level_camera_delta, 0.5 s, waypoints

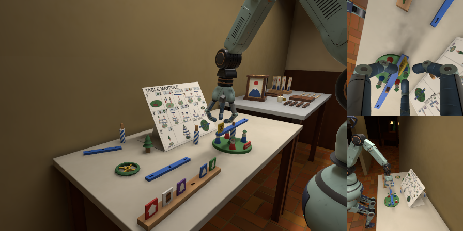R 198 247 829, -4 100 4, -70 -5 71, 34, tips 0 -25 132, 22 13 132, -22 12 132. Base. Camera 393, 1 26 96, 100 -2 0

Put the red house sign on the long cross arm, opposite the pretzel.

R444487412499498499501t500500500i501501500m500501500 B500500500
